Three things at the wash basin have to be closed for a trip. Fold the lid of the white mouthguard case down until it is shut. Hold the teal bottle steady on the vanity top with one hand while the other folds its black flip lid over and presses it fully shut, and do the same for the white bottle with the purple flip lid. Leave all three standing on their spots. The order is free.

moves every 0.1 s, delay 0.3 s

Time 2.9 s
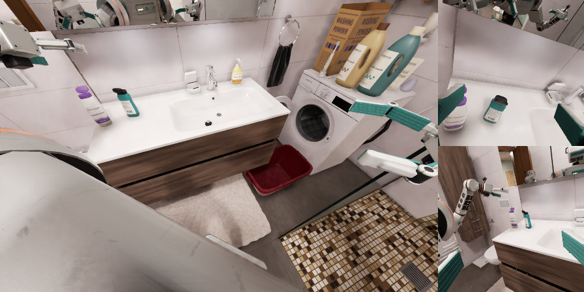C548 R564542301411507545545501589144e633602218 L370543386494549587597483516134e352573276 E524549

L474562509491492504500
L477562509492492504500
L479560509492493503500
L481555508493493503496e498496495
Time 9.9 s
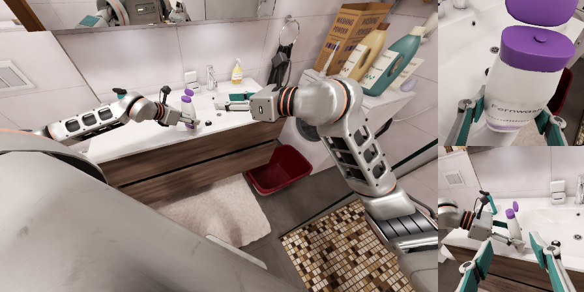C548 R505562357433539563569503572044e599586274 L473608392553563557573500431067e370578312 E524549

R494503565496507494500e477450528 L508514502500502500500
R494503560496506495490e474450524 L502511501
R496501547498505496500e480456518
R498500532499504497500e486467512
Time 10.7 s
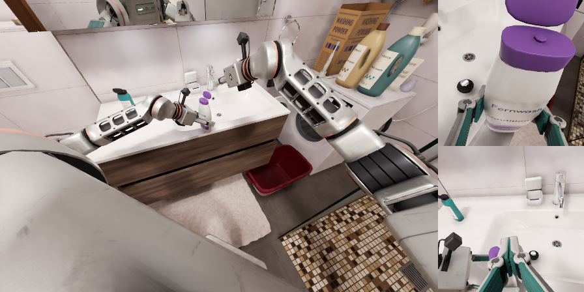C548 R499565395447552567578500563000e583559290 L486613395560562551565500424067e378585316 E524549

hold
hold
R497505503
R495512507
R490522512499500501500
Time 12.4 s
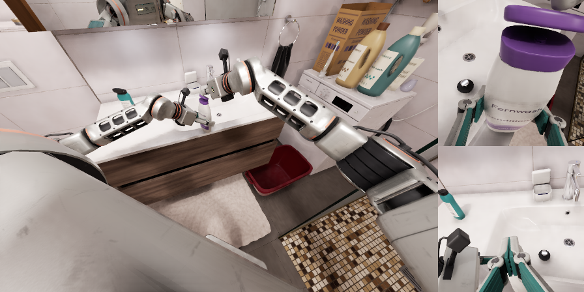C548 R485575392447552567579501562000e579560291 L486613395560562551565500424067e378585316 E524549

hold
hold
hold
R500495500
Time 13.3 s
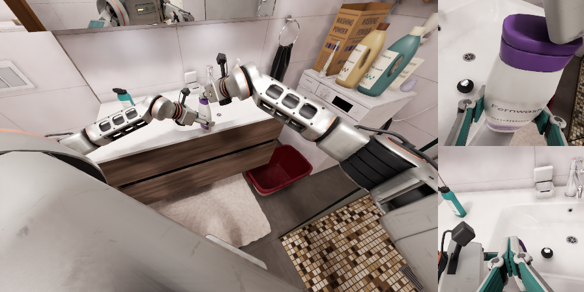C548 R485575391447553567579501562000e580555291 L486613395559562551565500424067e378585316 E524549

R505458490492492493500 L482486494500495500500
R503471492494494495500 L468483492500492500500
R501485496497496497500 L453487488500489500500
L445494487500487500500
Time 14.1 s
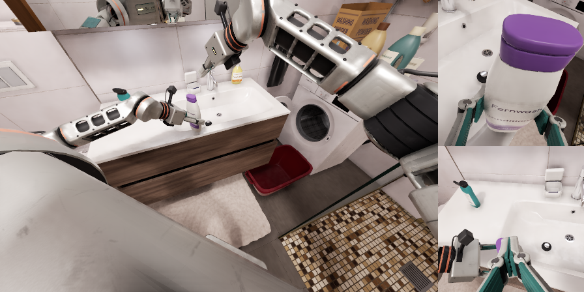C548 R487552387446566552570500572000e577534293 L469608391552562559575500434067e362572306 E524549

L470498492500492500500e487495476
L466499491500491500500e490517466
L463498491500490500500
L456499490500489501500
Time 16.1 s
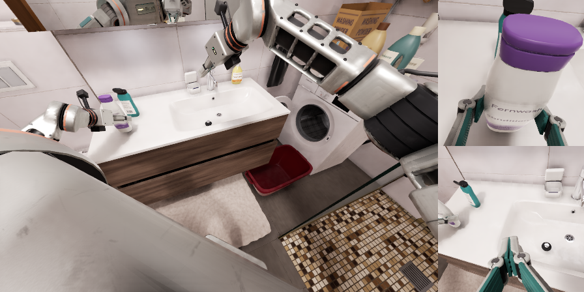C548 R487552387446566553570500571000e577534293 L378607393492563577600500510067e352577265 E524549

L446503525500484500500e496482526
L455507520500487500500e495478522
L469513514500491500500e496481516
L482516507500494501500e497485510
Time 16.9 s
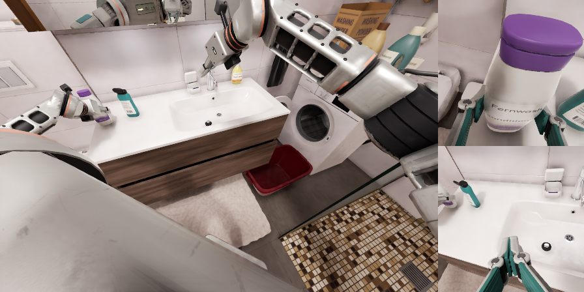C548 R487552387446566553570500571000e577534293 L347612407468563571592501540067e350567278 E524549

hold
hold
hold
L500500500500500500500
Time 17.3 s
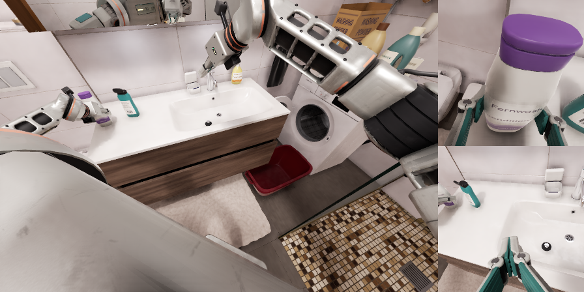C548 R487552387446566553570500571000e577534293 L346613408468562571591500541067e350566279 E524549

hold
hold
hold
L500499500
hold
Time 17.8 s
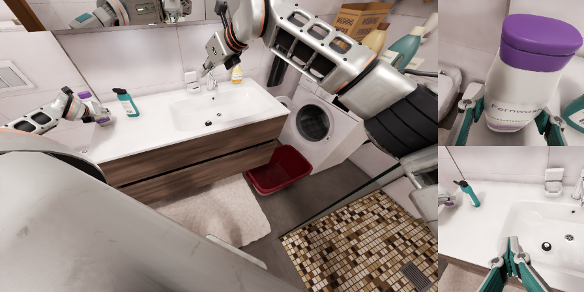C548 R487552387446566553570500571000e577534293 L346613408468562571591500541067e350566278 E524549

hold
hold
L500500500500500500540
L500500500500500500540
L500500500500500500540
L500500500500500500540
L500500500500500500533
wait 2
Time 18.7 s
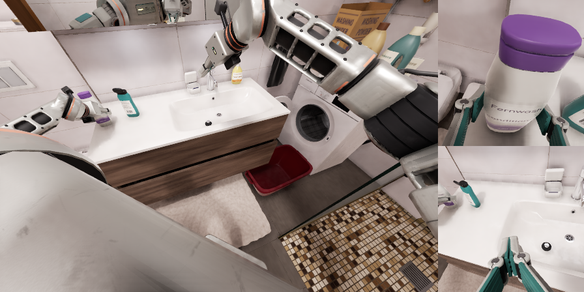C548 R487552387446566553570500572000e577534293 L346613408468562571591500541095e350566278 E524549

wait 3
L500500499
L501497497
L502491494
L504477490
L505463487
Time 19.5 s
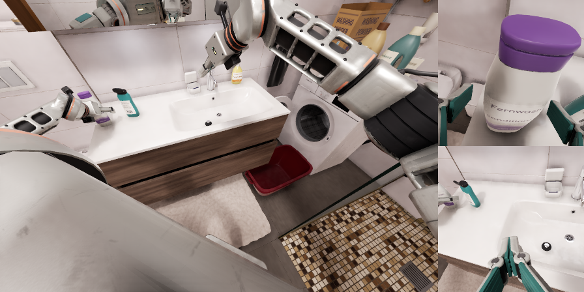C548 R487552387446566553570500572000e577534293 L346613408468562571591500541116e350567278 E524549

L507451484
L508445483500501500500
L509445489502503501500e497491494
L510448499504505501500e497491497
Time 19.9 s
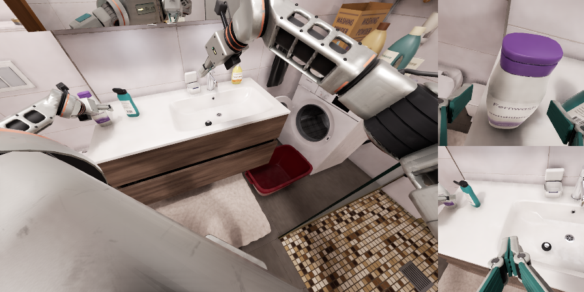C548 R487552387446566552570500572000e577534293 L347604404468562572591500540116e349566274 E524549

L512453513507509502500
L514457525510512502503
L517463531512514503500
L521471533512515503495
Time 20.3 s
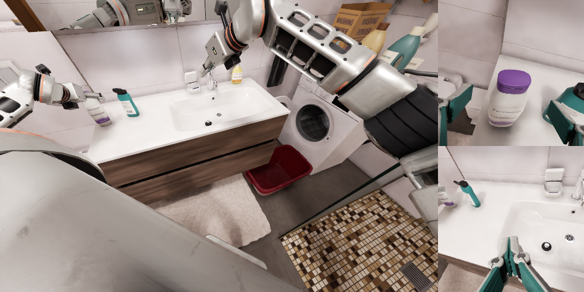C548 R487552387446566552570500572000e577534293 L351585401471560575593500537116e348563273 E524549

L529484530512514502500
L536497526511513502488
L542509521510512502500
L544515517508510502500e503506507
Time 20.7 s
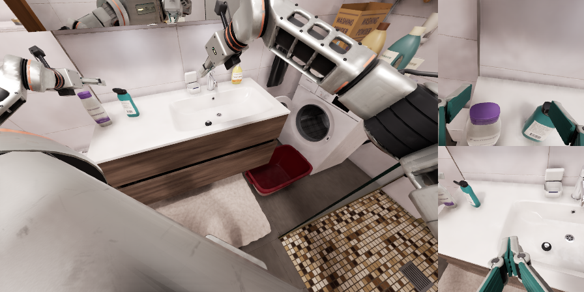C548 R487552387446566553570500571000e577534293 L357572412483548586598499520119e349564277 E524549

L537515513506508501500e503504508
L527512509504505500500e502503505
L514506505503503500500
L506503501501502500503
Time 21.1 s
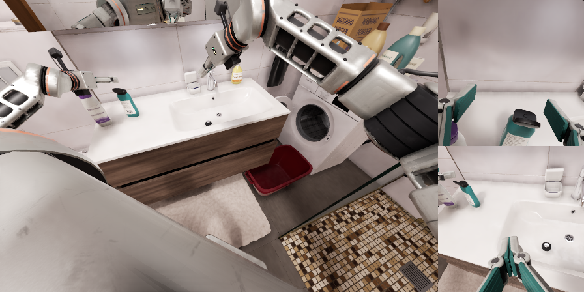C548 R487552387446566553570500571000e577534293 L371575419493538592600500507107e350566280 E524549

R500500500 L501501500500501500503
L500500500500500500503
L500500500500500500496
L500500500
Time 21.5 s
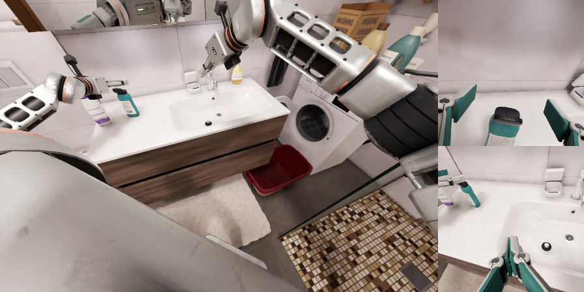C548 R487552387446566553570500571000e577534293 L377577421497536593600500503108e351567281 E524549

hold
hold
L500506502
L500514505
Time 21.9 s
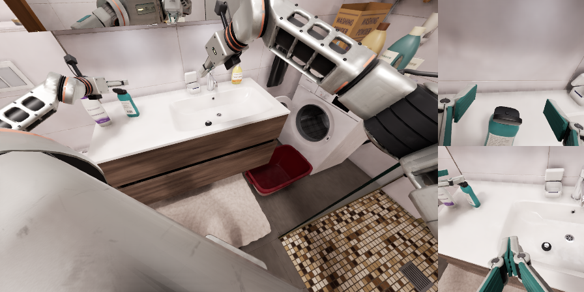C548 R487552387446566553570500572000e577534293 L377577421497536593600500503106e351567281 E524549

L500526508500500500503
L500536511501500500497
L498543512e510524506
L498545512501500500493e518541505
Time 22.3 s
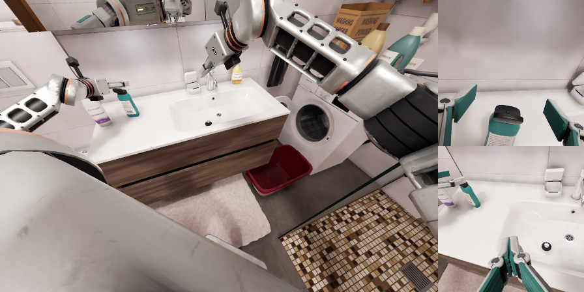C548 R487552387446566553570500571000e577534293 L377582422497536593600500503106e351568282 E524549

L498545513e525551505
L499544513e528550506
L501536511e524538506
L501527507e518526504
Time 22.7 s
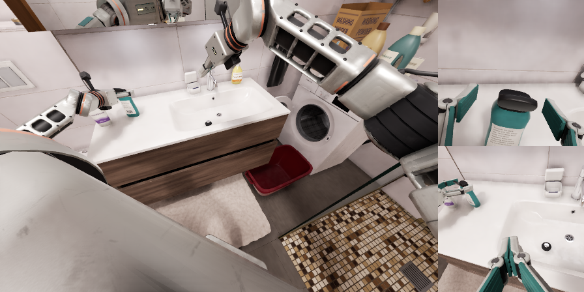C548 R487552387446566553570500571000e577534293 L376597426496535594600500504102e357579284 E524549

L501514503e510514502
L500507501e504506500
hold
L500500500500499500460
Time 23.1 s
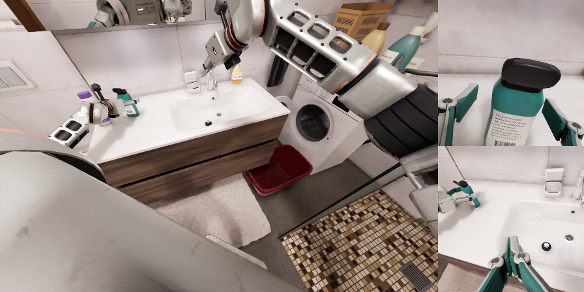C548 R487552387446566553570500571000e577534293 L376607430497535594600500503102e363590285 E524549

L500499500500499500460
L500499500500500500460
L500500500500500500460
L499501500500500500460
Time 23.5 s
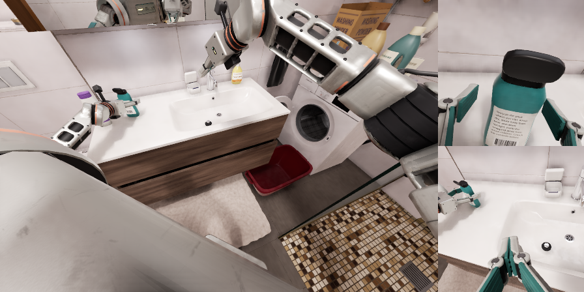C548 R487552387446566553570500571000e577534293 L376608430496535594600500504084e364591285 E524549

L500501500500500500460
L500501500500500500490
L500501500500500500490
L500501500500500500490
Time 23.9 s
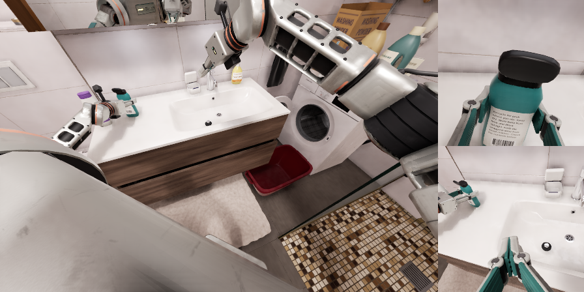C548 R487552387446566553570500572000e577534293 L376607430496535594600500504057e364591285 E524549

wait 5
L501495499500501500500
L505489497500502500500
L516482490500506500500
L530479483500510500500
L544485475500515500500e483480484
L555492471500519500500e483478482
L561497468500521500500e483476483
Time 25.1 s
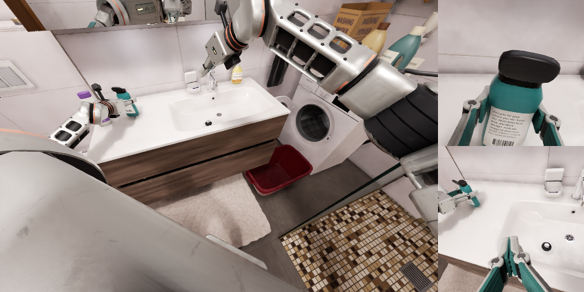C548 R487552387446566552570500572000e577534293 L379604428500535594600500500057e361588283 E524549

L562497467500522499500
L564498468500521499500
L565498472500520499500
L568499478500518500500e495485511
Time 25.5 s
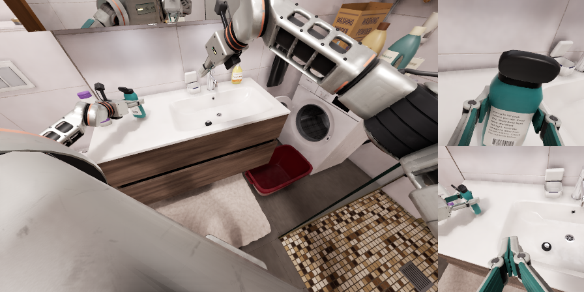C548 R487552387446566552570500572000e577534293 L398602417520535591598500478057e356581277 E524549

L569498483500516500500e499490518
L570499486500514500500e504497524
L570500487500513500500e508502526
L570501487500513500500e511505528
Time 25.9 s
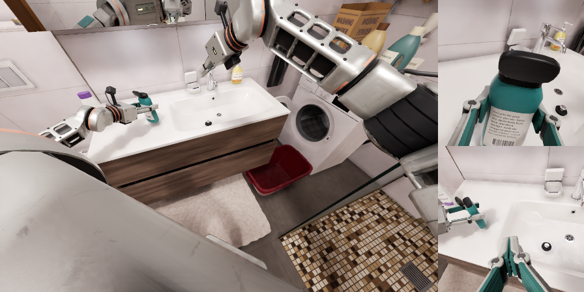C548 R487552387446566552570500571000e577534293 L420601408541535584590500457057e354576279 E524549

L572500487500513500500e514508531
L572499488500513500500e517509534
L571499489500512500500e520511535
L569497490500512499500
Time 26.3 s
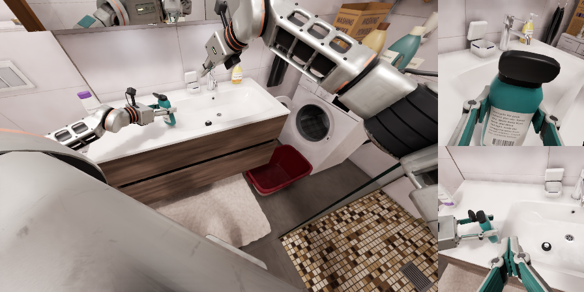C548 R487552387446566553570500571000e577534293 L445602403553535577582500443057e358579289 E524549

L567498489500513499500
L562501489500512500500
R500501499 L554505491500511500500
R499506496501499501500 L538511493500507500500
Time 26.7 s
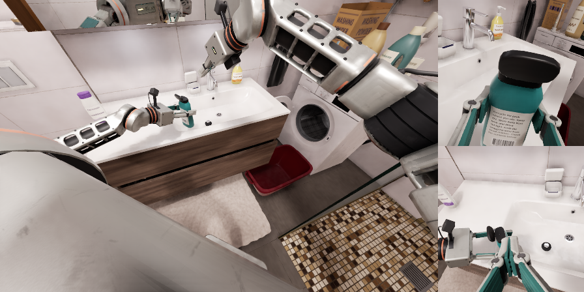C548 R487552387446566553570500571000e577534293 L470601400563535569574500432057e366584300 E524549

R496514492502497502500 L522514495
R491527488503495503500 L508514498501502500500
R486535485504495504500 L502511499
R486534488503496504500
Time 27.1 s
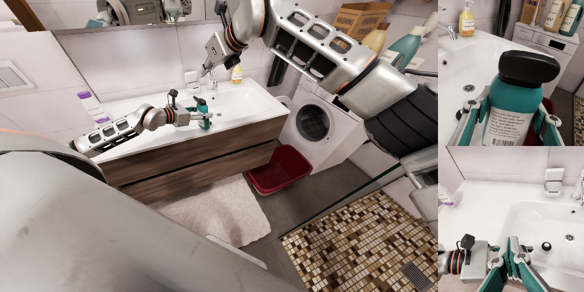C548 R487553386445565553570500572000e578536293 L487604396571535561565500424057e374590306 E524549

R489526492
R493514496
L500500500499500500500
hold
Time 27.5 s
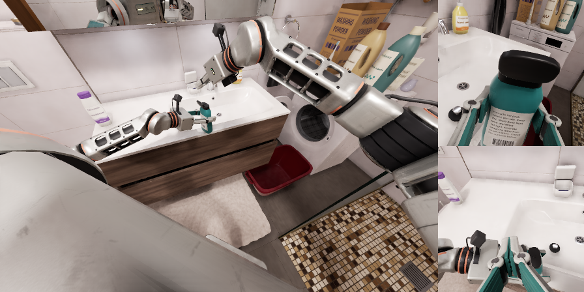C548 R482564382440561552566500575000e582546292 L488607396572535561564500423057e374591306 E524549

hold
hold
hold
Re504488500
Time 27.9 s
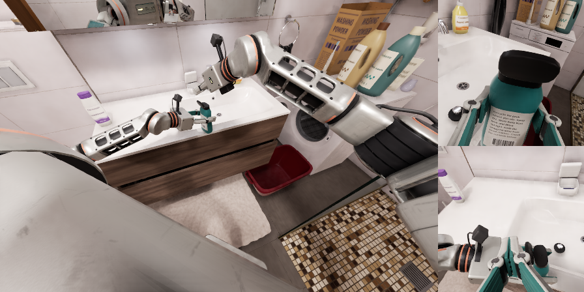C548 R481567381440560552565500576000e581548292 L488607396572535560564500423057e374590306 E524549

Re506479500
Re507472500
R500503501e504475500 L499501500
R498509502e501485500 L499502500
R494519503e495500501 L499503500
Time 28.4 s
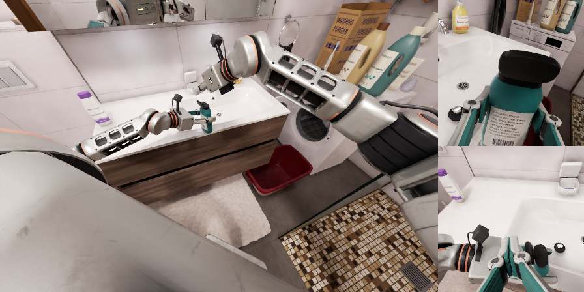C548 R481567381440560552565500576000e583542292 L488608396572535560564500423057e374591306 E524549

R489530503e491514501
R488536505e488521501
R492534508501500501500e490520501
R500525512e492515501
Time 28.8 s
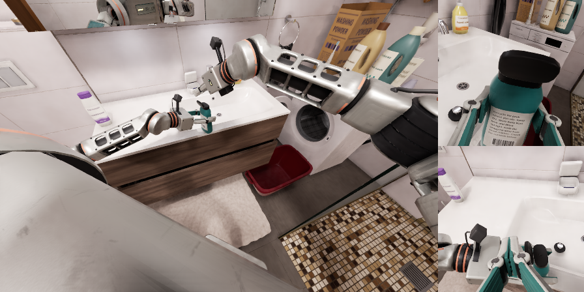C548 R480571382440560552565500576000e582540292 L488607396572535560564500423057e374590306 E524549

R510512516e497509500
R518502519e499505500
R522498521
R522500520
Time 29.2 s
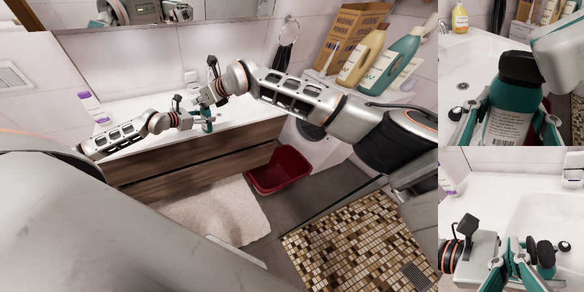C548 R478582385439560552565500576000e579546293 L488607396572535560564500423057e374590306 E524549

R517505516
R511509511
R506511507
R503509503
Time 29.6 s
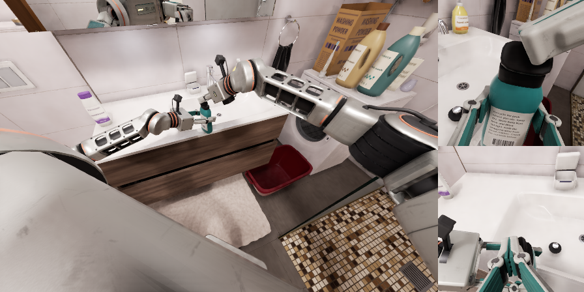C548 R485582392439559552565500576000e579547293 L488608396572535560564500423057e374591306 E524549

R501505502500500499500
hold
R501505502
hold
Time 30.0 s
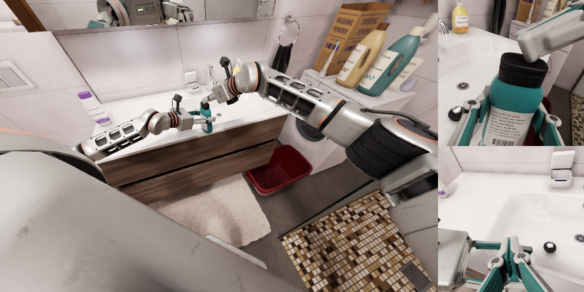C548 R487584394438559552565500576000e578549293 L488608396572535560564500423057e374591306 E524549

hold
R502498500
R504490499500500500509
R506478499501499502500
R507469498503497505516
R508472499506494509500 L497498500
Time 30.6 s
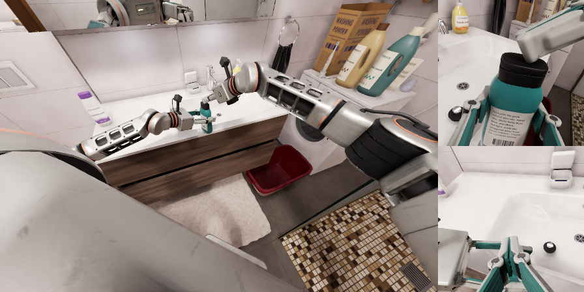C548 R488584394439560552565500576000e579548292 L488608396572535560564500423057e374591306 E524549

R509478500508491513511 L492493501499499500500
R510485501510490516500 L479487504500496500500e486486496
R509486502511490517512 L465483507500494500500
R509489501511490517500 L450487509500491500500
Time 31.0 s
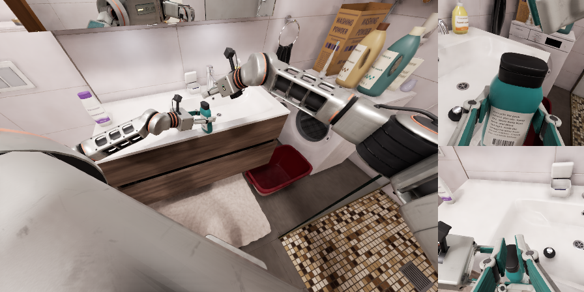C548 R490575393433553552562501579020e585550291 L488608396572535560564500423057e373590306 E524549

R509492499511490516511 L441493511500490500500
R510500489509491514500 L435498511501488500500
R510509478507493511511 L433498511501488500500
R508521464505494508500 L432499511500488500500
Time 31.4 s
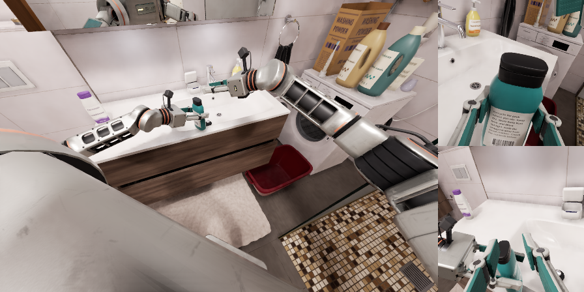C548 R493569393418532548551501586043e587562288 L475603398567535566570499429057e365582300 E524549

R507531454503495505511 L433499511500488501500e483488470
R507538449501496503500 L433501512500487501500e487492471
R507540447500496502511 L433500512500487501500e490495473
R507540446500496502500 L432500512500487500500e491497473
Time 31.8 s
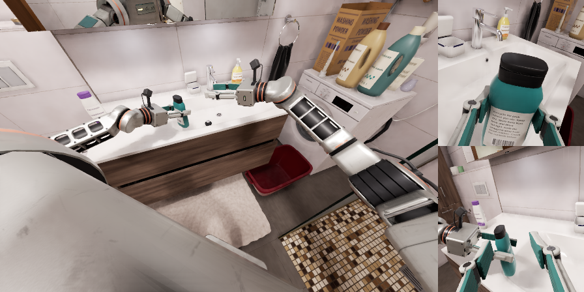C548 R496573385411518543543500590064e594577281 L451602402557535574579499439057e357576290 E524549

R506541445500495502511 L432499512500487500500e493498476
R507541446501496502500 L432499515501486500500e496502479
R508541446501496502511 L433498519501484500500e501509485
R508542446500496502500 L434498524500481500500e506517493
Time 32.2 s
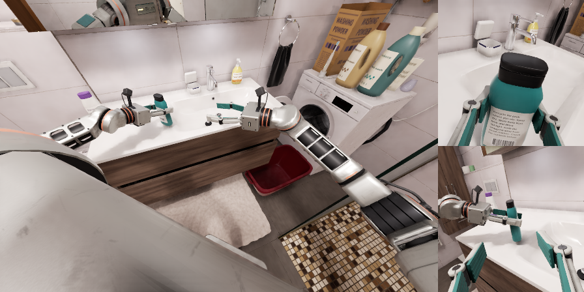C548 R499587367409515540540500592086e604591268 L428603406546535581587500451057e353574281 E524549

R508541446500495502509 L435499529500479500500
R508539448 L437499531500478501500
R508535452501496501504 L438500532500478501500
R506527463501497501500 L442502531500479500500e516522517
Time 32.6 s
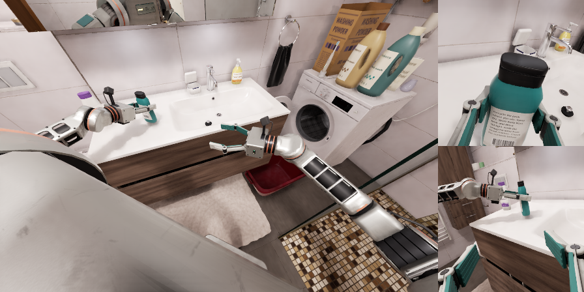C548 R502602348408513536536500593107e611603253 L405602414530535589595500469057e354577278 E524549

R504519475500497501500 L448506529500481500500e516519519
R501510487 L461513521500486500500
L475518513500491500500
L488516506e514520503
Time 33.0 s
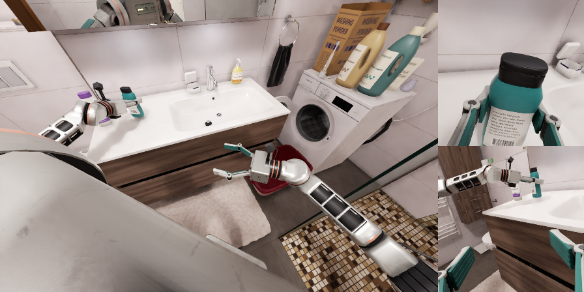C548 R504613332406511533533500594116e614609240 L384602425507535593600500493057e359585283 E524549

L495512502e511516501
L499506500500499500500e507510500
L500505499500499500500e503504499
hold
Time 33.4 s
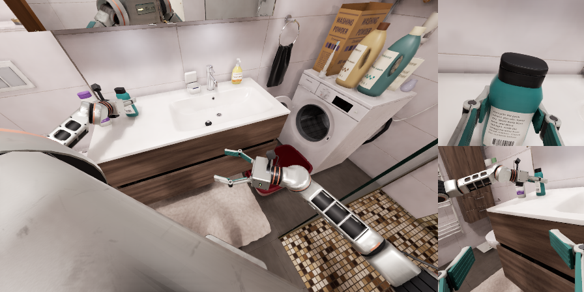C548 R505615330406511532532500595116e614609239 L375607430497535594600500503057e364591285 E524549

hold
hold
L500500500500500500500
hold
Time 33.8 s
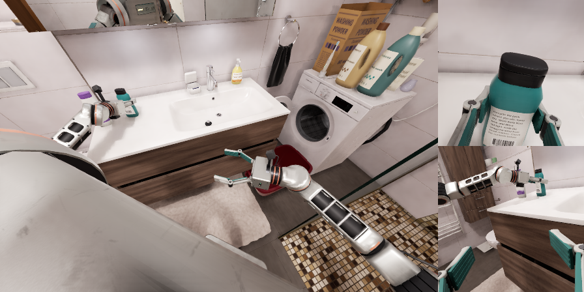C548 R504615330406511531532500595116e613609240 L375608430496534594600500504057e364592285 E524549

hold
hold
hold
hold
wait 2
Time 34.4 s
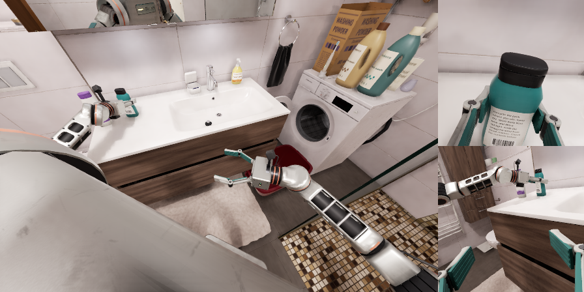C548 R504615330406511531532500595116e613609239 L375608430496534594600500504057e364592285 E524549

L500499500500500500540
L500500500
hold
hold
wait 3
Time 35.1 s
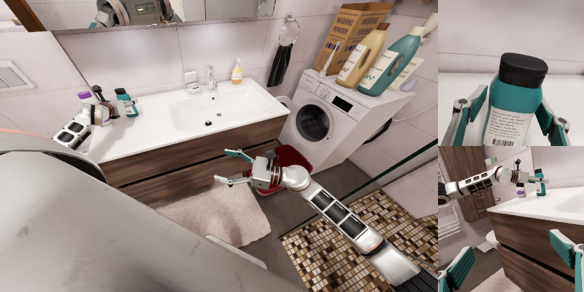C548 R504615330406511531532500595116e613609239 L375608430496534594600500504097e364592285 E524549

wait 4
L500497500
L500492499
L500478498
L501461496
L502447495499500500500
L504441496e482467505
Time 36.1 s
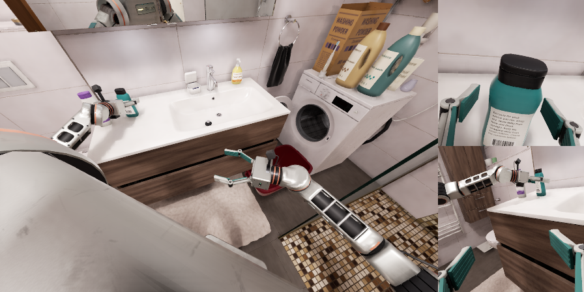C548 R504615330406511531532500595116e613609239 L375606429496534594600500504097e363591285 E524549

L511447504499500498500e487467515
L520459514499500497500
L530473525498500495500
L536484531498500495500e503469540
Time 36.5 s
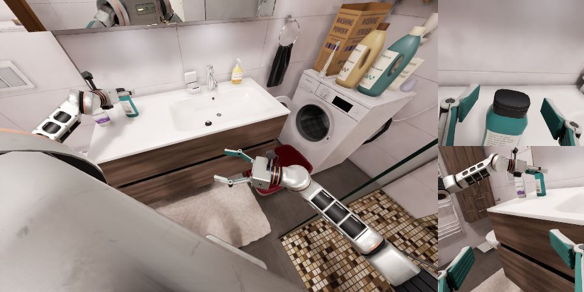C548 R504615330406511531532500595116e613609239 L376588428496535594600500504097e358581287 E524549

R501500500 L538491533498500495500e506468541
L538494530498500495500e509473538
L536496528498500495500e514485535
R500500500 L535497527498500494500e522501534
